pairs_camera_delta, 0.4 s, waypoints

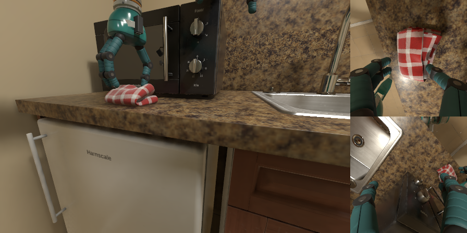R 127 -271 317, 0 97 26, -92 10 -38, 126, tips 0 -75 146, 12 74 147, -12 74 147. L -110 -84 332, -4 98 20, 59 -14 80, 73, tips 0 45 145, 12 -45 147, -12 -45 147. Camera 970, 0 -97 -26

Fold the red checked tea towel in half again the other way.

R: position x=+0 y=+0 z=+0 | L: position x=+0 y=+29 z=+8 rotation rx=+0.1 ry=-0.1 rz=-0.1 grip=+1 thumb thumb_x=+0 thumb_y=+1 thumb_z=+0 index index_x=+0 index_y=+0 index_z=+0 middle middle_x=+0 middle_y=+0 middle_z=+0
